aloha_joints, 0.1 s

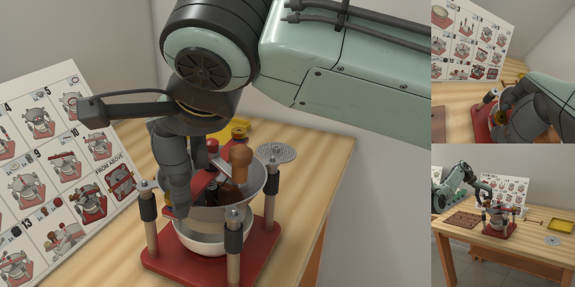R joints -25 21 83 -31 -84 59, 666 170 187, 0 2 -100, 81 -58 -1, 18, tips 19 30 149, 20 83 150, 8 52 89, -13 48 80. Torso joints 840. Base. Camera 387 444 482, 53 -68 -50, -80 -61 -2
[-0.439, 0.374, 1.444, -0.545, -1.474, 1.025, 0.16, 0.019, 0.030, 0.149, 0.020, 0.083, 0.150, 0.008, 0.052, 0.089, -0.013, 0.048, 0.080, 0.840, 0.000, 0.000, 0.000]

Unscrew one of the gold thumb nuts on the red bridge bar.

[-0.479, 0.483, 1.269, -0.641, -1.636, 1.352, 0.16, 0.020, 0.030, 0.149, 0.020, 0.082, 0.150, 0.008, 0.052, 0.090, -0.013, 0.048, 0.080, 0.840, 0.000, 0.000, 0.000]
